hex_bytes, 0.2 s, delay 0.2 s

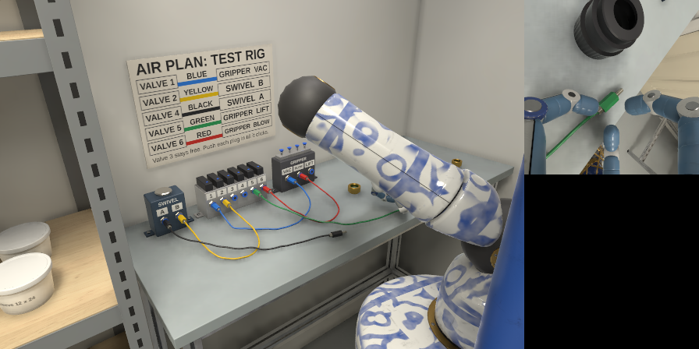R 354 500 885, 53 81 23, 72 -29 -63, 32, tips 0 -24 132, 21 12 133, -20 12 133. Base. Camera 532, -2 41 91, 100 5 0

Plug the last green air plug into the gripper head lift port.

7EB7F5869800800800C6B800800800800800800800800800800800800
